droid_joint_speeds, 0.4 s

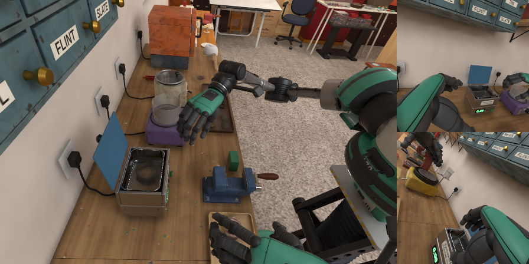R joints 58 44 -37 103 82 -60 -14, 549 -93 254, 26 32 -91, 52 74 41, 57, tips 15 11 124, 21 83 126, 4 83 126, -12 84 122, -27 85 109. L joints 20 49 9 126 78 -65 48, 466 187 309, 17 -79 -59, -98 -5 -21, 96, tips 15 12 123, 21 -106 124, 4 -106 125, -13 -107 122, -28 -104 102. Torso joints 321. Camera 588 376 686, -7 -75 -66, -100 1 8

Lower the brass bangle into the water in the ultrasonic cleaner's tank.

[-0.01, 0.01, 0.01, 0.01, 0.01, 0.00, 0.00, 0.35, 0.000, 0.000, 0.000, 0.000, 0.000, 0.000, 0.000, 0.000, 0.000, 0.000, 0.000, 0.000, 0.000, 0.000, 0.000, 0.00, 0.00, 0.00, 0.01, 0.00, 0.00, 0.01, 0.00, 0.000, 0.000, 0.000, 0.000, 0.000, 0.000, 0.000, 0.000, 0.000, 0.000, 0.000, 0.000, 0.000, 0.000, 0.000, 0.000]
